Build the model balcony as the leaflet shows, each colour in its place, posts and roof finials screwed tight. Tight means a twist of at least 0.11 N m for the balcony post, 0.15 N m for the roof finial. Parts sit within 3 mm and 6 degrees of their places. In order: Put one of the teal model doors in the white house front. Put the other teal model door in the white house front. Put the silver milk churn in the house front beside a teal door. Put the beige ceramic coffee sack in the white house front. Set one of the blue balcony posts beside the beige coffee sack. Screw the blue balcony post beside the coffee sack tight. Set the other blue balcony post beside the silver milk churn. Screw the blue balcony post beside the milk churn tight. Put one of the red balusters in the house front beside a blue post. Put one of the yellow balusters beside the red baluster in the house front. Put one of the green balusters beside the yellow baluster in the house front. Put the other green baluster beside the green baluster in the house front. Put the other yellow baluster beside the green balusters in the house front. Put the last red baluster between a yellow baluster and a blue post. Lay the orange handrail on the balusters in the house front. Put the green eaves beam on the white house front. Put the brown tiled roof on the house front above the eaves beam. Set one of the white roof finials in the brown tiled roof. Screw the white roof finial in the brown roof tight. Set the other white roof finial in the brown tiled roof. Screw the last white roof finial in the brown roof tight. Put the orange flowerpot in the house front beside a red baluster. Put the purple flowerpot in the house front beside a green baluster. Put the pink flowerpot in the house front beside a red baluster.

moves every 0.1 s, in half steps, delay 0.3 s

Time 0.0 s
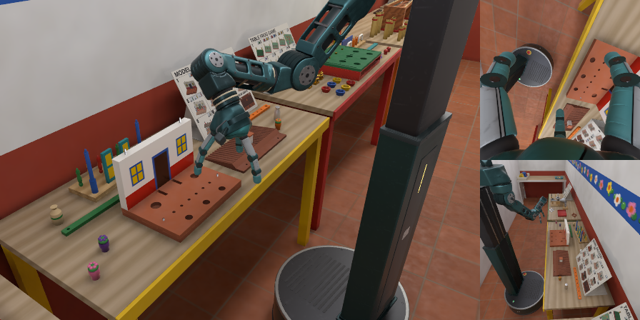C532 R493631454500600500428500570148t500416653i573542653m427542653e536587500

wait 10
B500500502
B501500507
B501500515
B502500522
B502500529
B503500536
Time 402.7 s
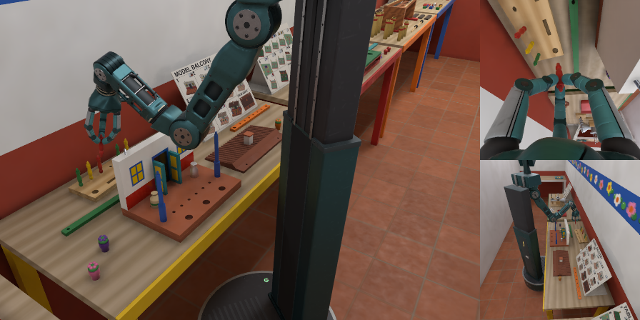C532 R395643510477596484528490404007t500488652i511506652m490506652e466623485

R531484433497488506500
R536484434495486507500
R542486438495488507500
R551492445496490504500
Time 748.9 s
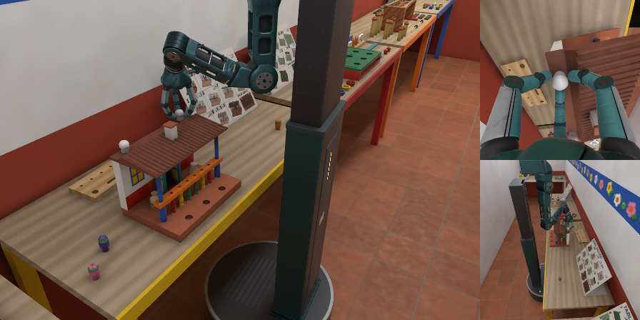C532 R450635540500600500533500406032t500475652i521512652m479512653e515603535

R500500500498412502500
R500500500498424502500
R500500500500442502500
R500500500500468502500
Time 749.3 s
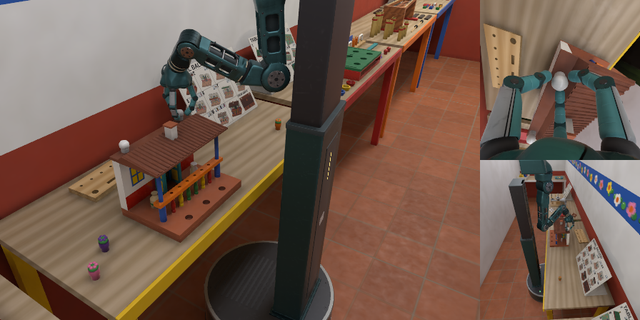C532 R450635540501600500582500442032t500475652i521512652m479512653e524602536

hold
hold
Rt500503500i498499500m503498500
Rt500505500i496498500m505497500
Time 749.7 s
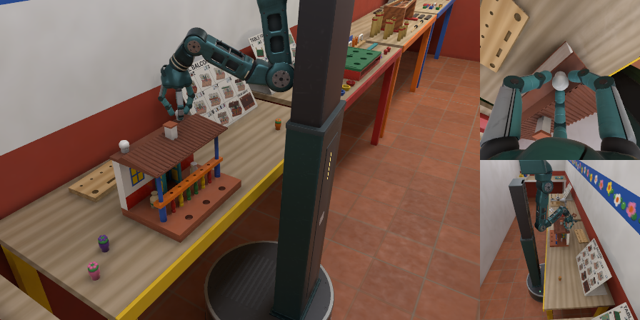C532 R450635540499600500597501474032t500475652i521512652m479512653e529601534

Rt500505500
Rt500505500i496498500m505497500
R500500500500502500500t500501500i499499500m502499499
R500500500500516500500t500504498i494497497m506496497
R500500500500534498500t500507496i490494495m510494494
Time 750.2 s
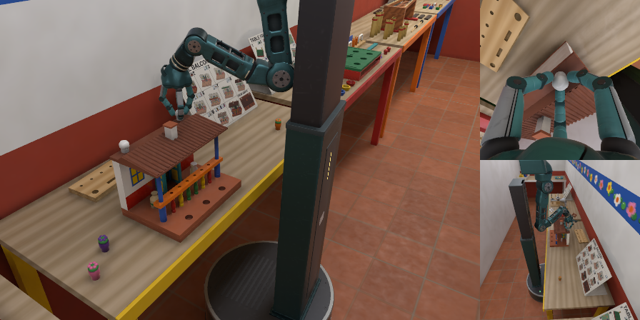C532 R450635540499600500597501474026t500479653i519511653m482510653e529601533

R500500500500552498500t500509496i489493494m512493494
R500500500500564500500
R502498500502568500500
R502498500502570500500i490494495
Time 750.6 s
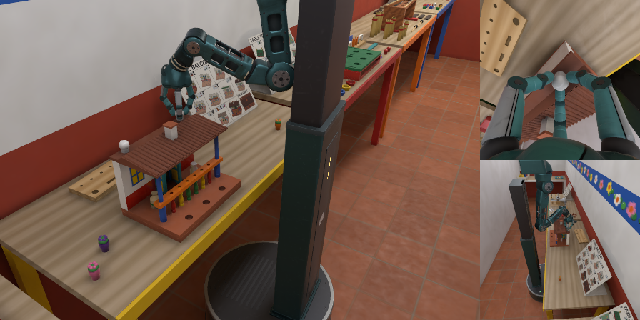C532 R450635540500600500593500462023t500480652i518510652m483510653e528601534

R502498500500570500500
R502498500500566500500
R502498500500556498500
R502498500500544498500t500507497i493495497m508495496
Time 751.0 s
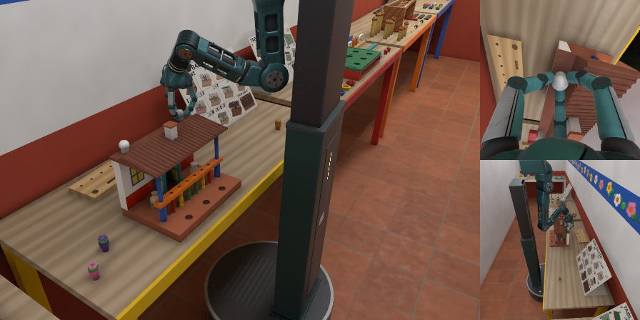C532 R450635540500600501563501422023t500480652i518510652m484509652e522602536

R502498500500526500500t500502499i497498499m503498499
R502498500t500499500i501500500m499500500
Rt500499500i501501500m499501500
Rt500498500i502501500m499501500
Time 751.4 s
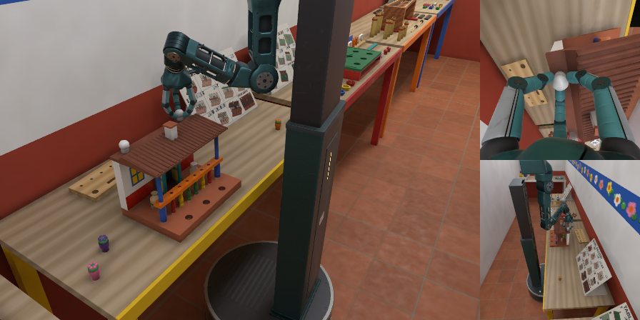C532 R450635540500600500525500403023t500480652i518510652m484509652e515603535

Rt500498500i502501500m498501500
Rt500497500
Rt500499500m499501499
Rt500499500m498501500
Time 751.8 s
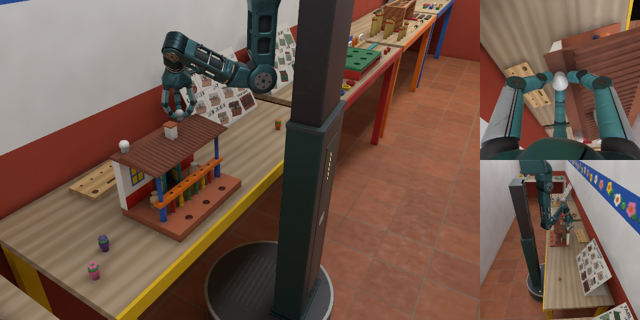C532 R450635540500600500521500402028t500477653i519511652m481511653e514603534

Rm498501500
R500500500500496500500
R500500500500478500500i501500500
R500500500500454500500
R500500500500432500500
R500500500500416500500
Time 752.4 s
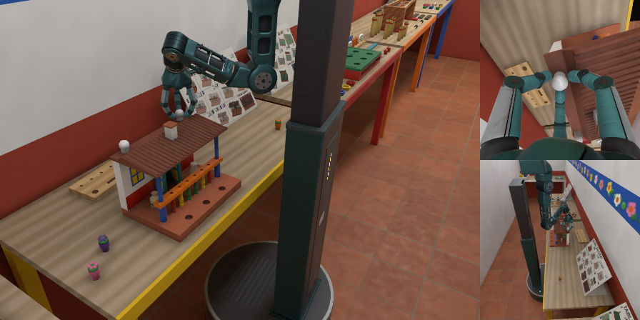C532 R450635540500600500521500402032t500475653i521512652m479512653e514603535

R500500500500410500500
R500500500500414500500
R500500500498426502500
R498500500498442502500
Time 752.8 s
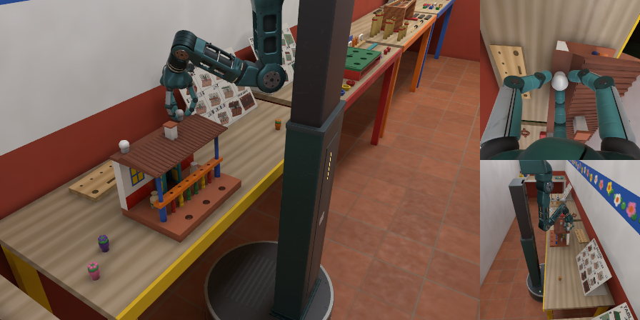C532 R450635540500600500558500418033t500475653i521512652m478512653e522602536

R500498502500466502500
hold
R500500500
Rt500503500i498499500m503498500
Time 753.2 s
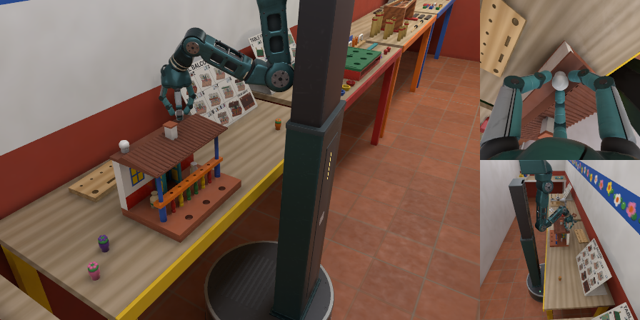C532 R450635540500600500595500470033t500475653i521512652m478512653e529601534

Rt500505500i496498500m505497500
Rt500505500
Rt500505500i496497500m505497500
Rt500501499i499499499m502499499
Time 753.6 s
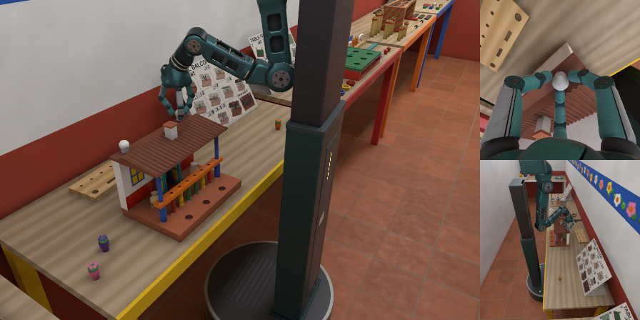C532 R450635540499600500597501475030t500477653i521512652m480512653e529601533

Rt500504498i494497497m506496497
Rt500507496i490494495m510494494
Rt500509496i488493494m512493493
R500500500500502500500m512493494
R500500500500518500500
R500500500500536500500i489494495
R500500500500552500500
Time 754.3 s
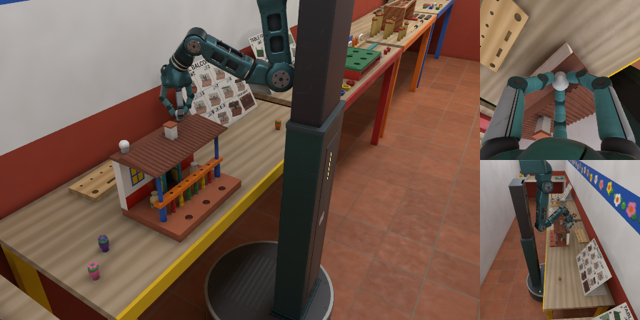C532 R450635540500600500597501474023t500481652i518510652m483510652e529601533

R500500500500562500500
R500500500500568500500
R500500500500570498500
R500500500500570498500
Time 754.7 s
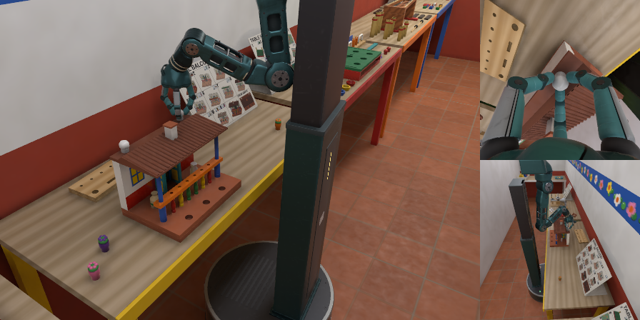C532 R450635540499600500588501452023t500481652i518510652m483510652e527601535

R500500500500566500500
R500500498500556500500
R500500498500544498500
R500500498500524498500
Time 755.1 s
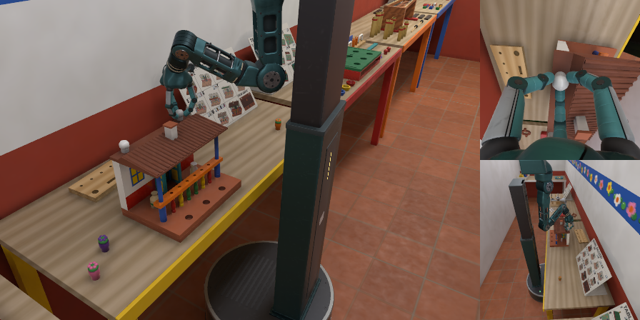C532 R450635540500600500552500414023t500481652i518510652m483510652e520602535

hold
R500500498500500500500
hold
Rt500506497i492495496m508495496
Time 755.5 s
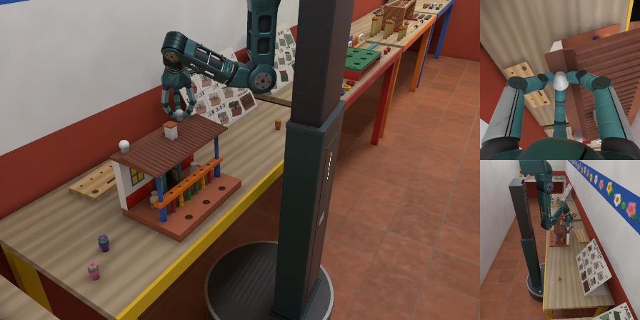C532 R450635540500600500522500402023t500481652i518510652m483510652e514603534

Rt500502499i497498499m503498499
Rt500499500i501500500m499500500
Rt500499500i501501500m499501500
Rt500499500i502501500m498501500
R500500500t500498500i502501500m498501500
Ri502501500m498501500
Rt500498500i501500500
R502500500500496500500m498501500
R502500500500478500500
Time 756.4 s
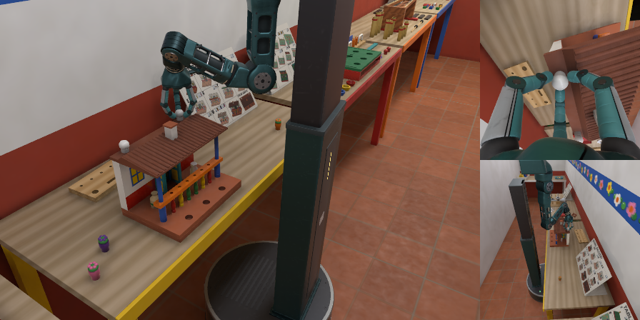C532 R450635540500600500521500402029t500477652i520512652m481511653e513603534

R500500500500454500500
R500500502500432500500
R500500502500418500500
R500500500500410502500
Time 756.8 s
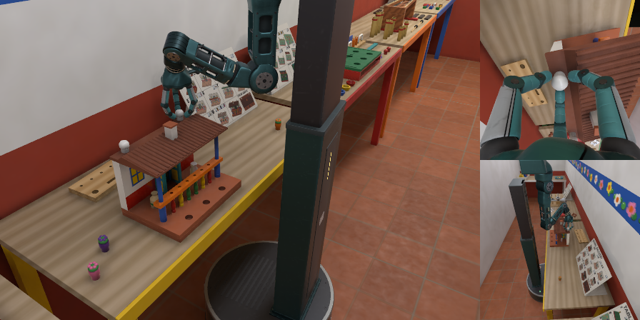C532 R450635540500600500533500405032t500476652i521512652m479512653e515603535

R500500500498412502500
R500498500498426502500
R500498500500442502500
R500500500500468502500
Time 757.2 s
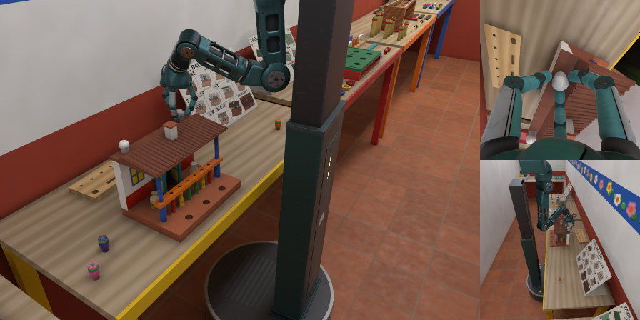C532 R450635540501600501582500442032t500476652i521512652m479512653e524602535

R500500500500490500500
R500500500
R500500502500500500500t500503500i498499500m503498500
Rt500505500i496498500m505497500
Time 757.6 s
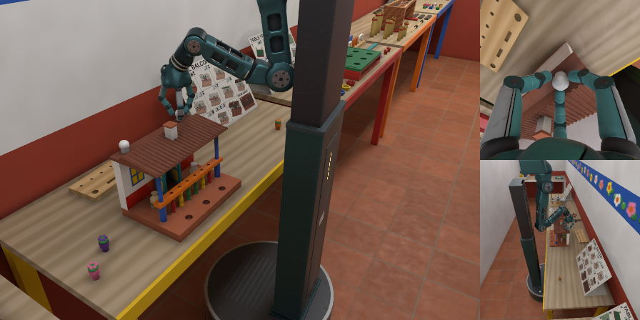C532 R450635540499600500597501474032t500476652i521512652m479512653e529601534

R500500500t500505500
Rt500505500i496498500m505497500
R500500500500504500500t500501499i498499499m503498498
R500500500500518500500t500504498i493496497m507496497
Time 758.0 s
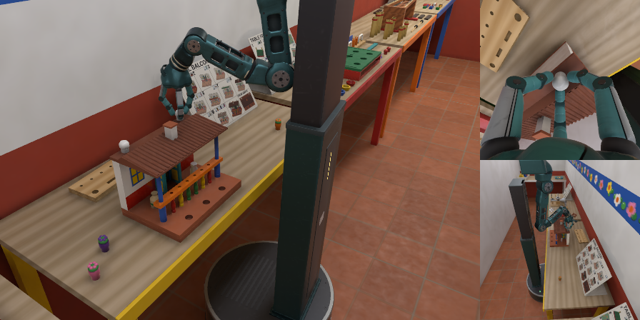C532 R450635540500600500597500474026t500479652i519511652m482511653e529601533

R500502500500534500500t500508496i489494494m511494494
R500500500500552500500t500509496i489494494m512493494
R500500500500564500500
R500500498500568500500i490494495
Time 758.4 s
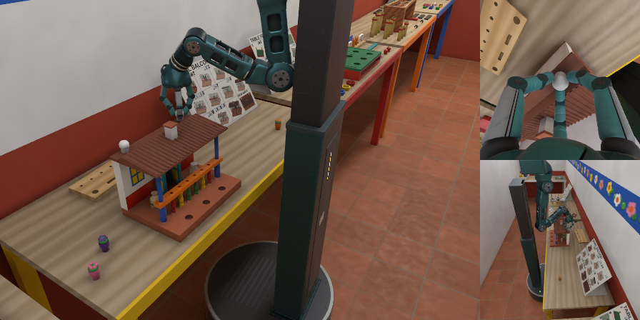C532 R450635540500600500594500465024t500480652i518511652m483510653e529601534

R500500498500568500500
R500500498500570498500
R500500498500568498500
R500500498500556500500
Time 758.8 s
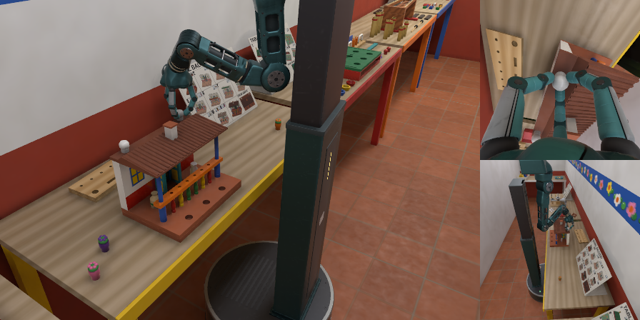C532 R450635540499600500572501431023t500481652i518510652m483510652e524602536

R500498498500544500500t500506498i492495497m508495496
R500500498500524498500t500502499i497498499m503498499
R500500498t500499500i501500500m499500500
Rt500499500i501501500m499501500
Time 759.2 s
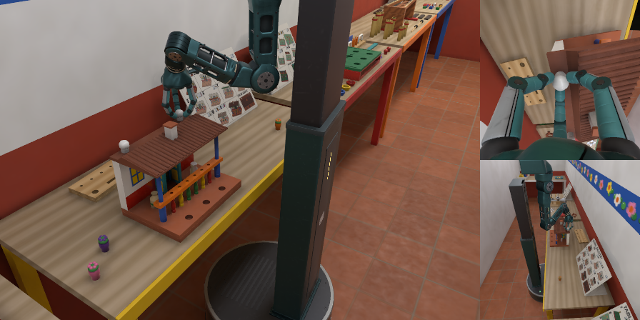C532 R450635540499600500528501404023t500481652i518510652m483510652e516603535

R500500498500500500500t500498500i502501500m498501500
Rt500498500m498501500
Ri502501500m498501500
Ri500500499
Rm498501500
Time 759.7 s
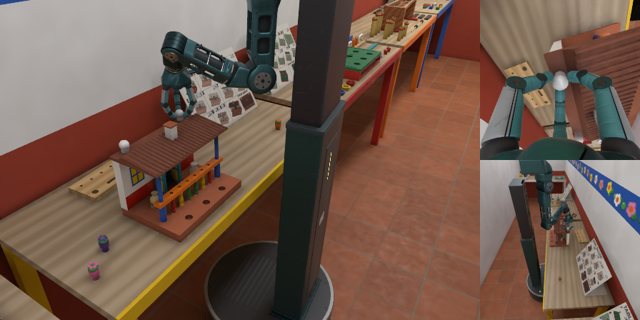C532 R450635540500600500521500402026t500478652i519511652m482510653e514603534

Rt500499500i501500500
R500500500500496500500
R500500500500476500500t500499500
R502500502500454500500
R502500502500432500500
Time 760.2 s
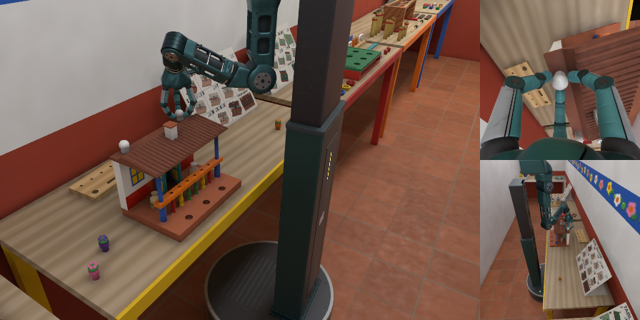C532 R450635540500600500521500402031t500476652i520512652m479512653e514603534

R502500500500416500500
R500500500500412500500
R500500500498412502500
R500500500498424502500
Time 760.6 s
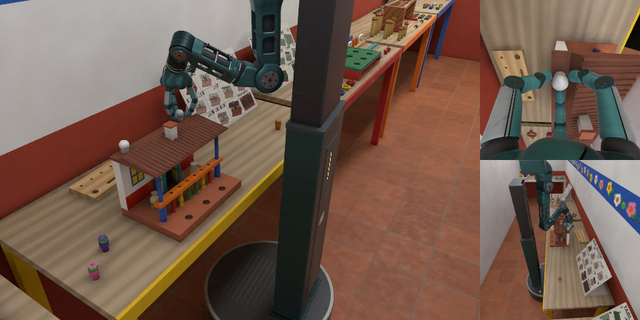C532 R450635540500600501551500414032t500476653i521512652m479512653e519602535

R500498500500442502500
R500498500500468502500
hold
hold
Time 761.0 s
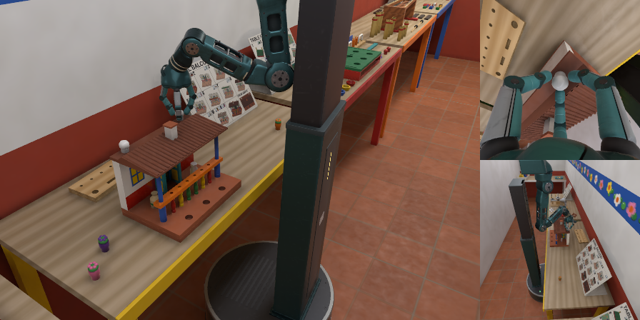C532 R450635540500600500594500466032t500476653i521512652m479512653e528601534

Rt500503500i498499501m503498500
Rt500505500i496498501m505497500
Rt500505500i496498500
Rt500505500i495497500m505497500
R500500500500502500500t500501499i497498499m502499499
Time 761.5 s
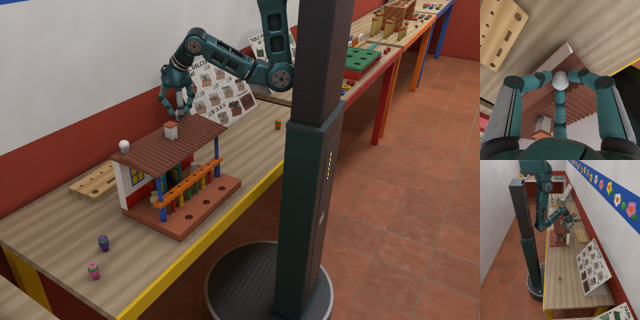C532 R450635540499600500597501474031t500476653i521512652m479512653e529601534

R500502500500516498500t500505498i493496497m506496497
R500502500500534498500t500508496i489494494m510494494
R500500500500552500500t500510496i488493494m512493494
R500500500500564500500
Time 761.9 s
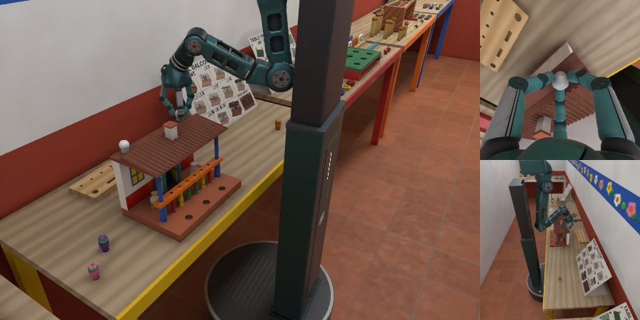C532 R450635540499600500596501473025t500480653i519511654m483510654e529601534

R500500500500568500500
R500500500500570500500
R500500500500570500500
R500500500500566498500
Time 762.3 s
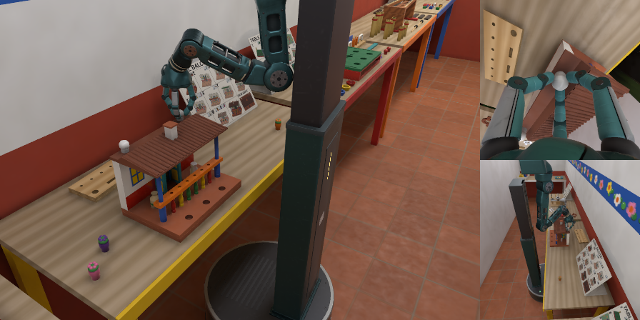C532 R450635540500600500581500441023t500480652i518510653m484510652e526602535

R500498500500556498500
R502498500502544500500
R502498500502524500500
R500498500500508498500
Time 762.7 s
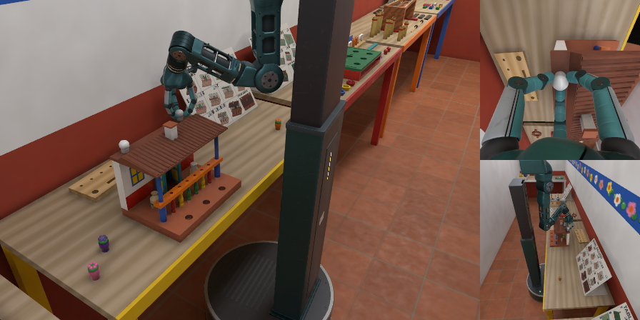C532 R450635540500600500541500409023t500480652i518510653m484510652e518603535

Rt500506497i492495496m507495496
Ri492495496m507495496
Rt500505498i494496497m506496497
Rt500502499i498499499m502499499
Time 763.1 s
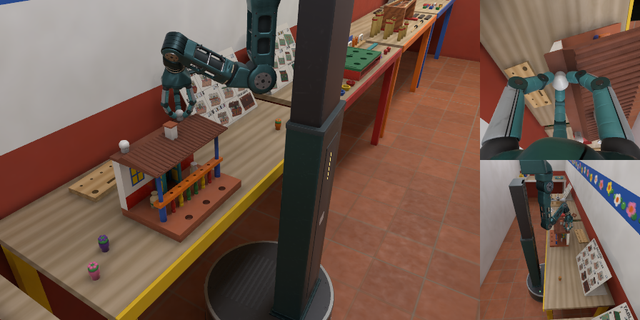C532 R450635540500600501521501402023t500480652i518510653m483510652e514603534

Rt500499500i501500500m499500500
Rt500499500
Rt500498500i501501500m499501500
R502500500t500498500i502501500m498501500
Rt500497500i503502500m497502500
Rt500498500m498501500
Ri501501500m498501500
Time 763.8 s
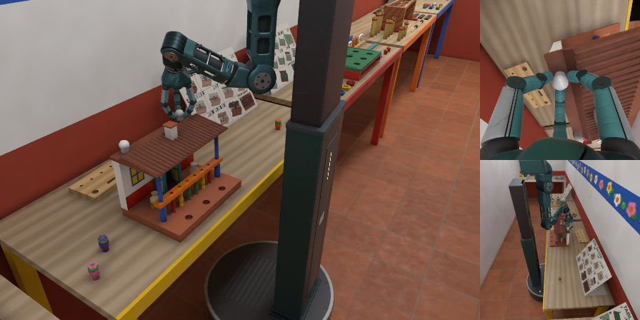C532 R450635540500600500521500402027t500478653i519511653m481511653e513603534

hold
R500500500500496500500
R500500500500476500500
R500500500500454500500
R500500500500432500500
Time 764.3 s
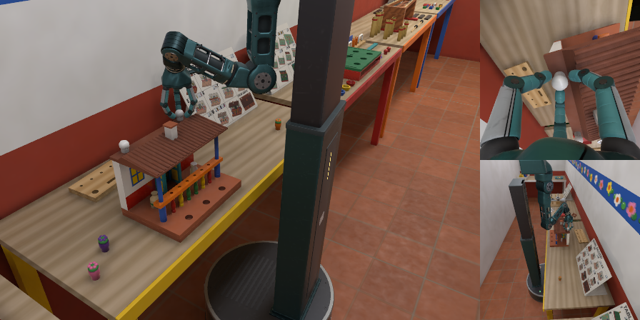C532 R450635540500600500521500402033t500475653i522513653m479512653e514603534

R502500502498418500500
R502498502498412502500
R500498500500412502500
R498500500500424502500
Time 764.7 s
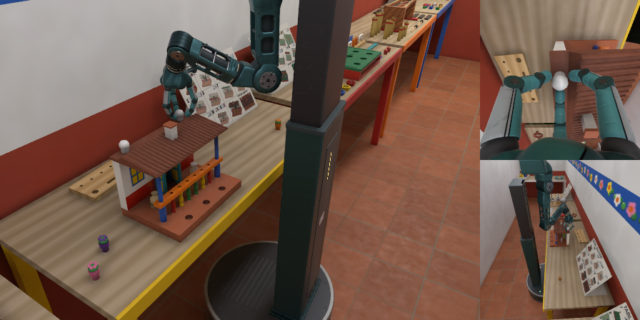C532 R450635540501600501551500414033t500475653i522513653m479512653e519602535

R498500500500442502500
R500500500500468502500
hold
hold
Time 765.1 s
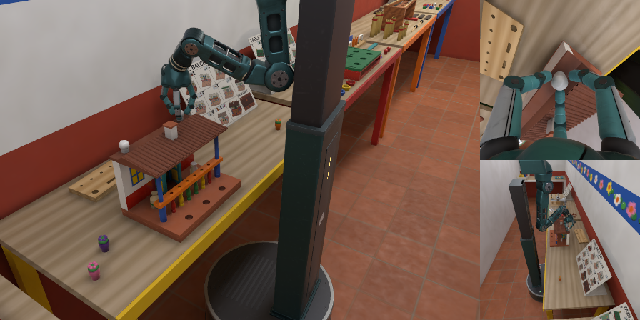C532 R450635540500600500592500461033t500475653i522513653m479512653e528601534

Rt500503500i496498500m503498500
Rt500505500i494497500m505497500
Rt500505500
Rt500505500i494497499m505497500
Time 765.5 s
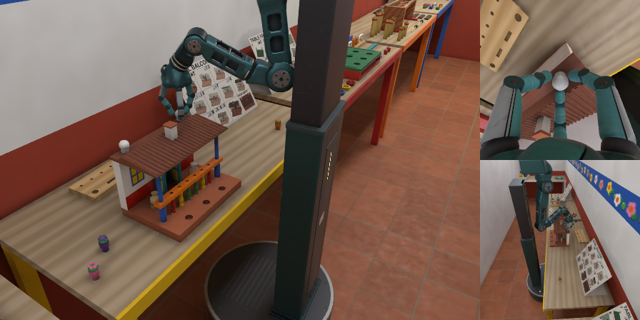C532 R450635540499600501597501474033t500475653i522513653m479512653e529601534

R500500500500502500500t500502499i496498498m503498498
R500500500500516500500t500505497i492495496m507496496
R500502500500536498500t500508496i488493494m511494494
R500500500500552498500t500509496i488493494m512493494
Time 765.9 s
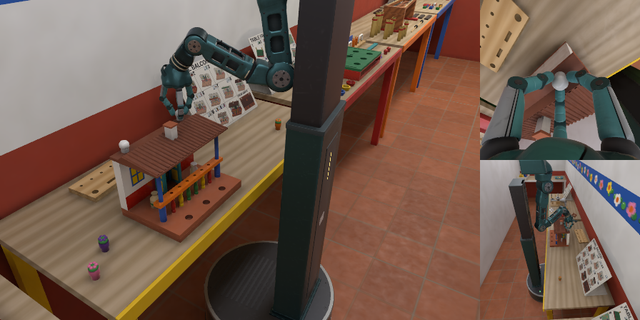C532 R450635540499600501597501474025t500479653i518510654m482510653e529601533

R500498500500562500500
R500500498500568500500
R500500500500570500500
R500500500500570500500
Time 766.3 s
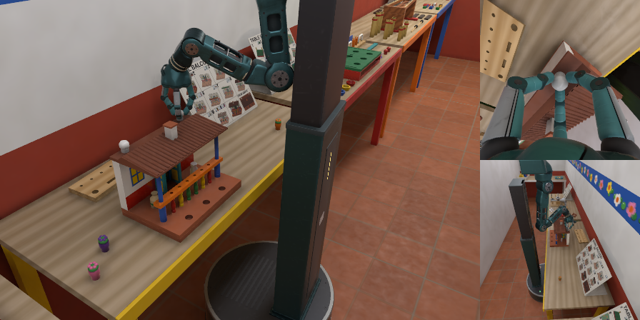C532 R450635540500600500590500457023t500480652i517510653m483510652e527601535

R500500500500568500500
R500500500500556500500
R500500500500542498500t500506498i491495496m508495496
R500500500500524498500t500502499i497498499m503498499
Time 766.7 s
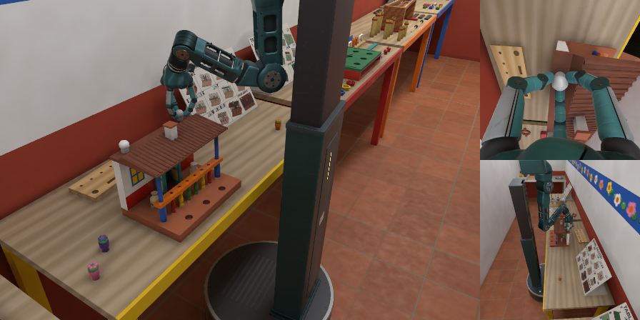C532 R450635540500600500552500414023t500480652i517510653m483510652e520602535

Rt500499500i501500500m499500500
Rt500499500i501501500
R500500500500500500500t500498500i502501500m498501500
Rt500498500i502501500m498501500
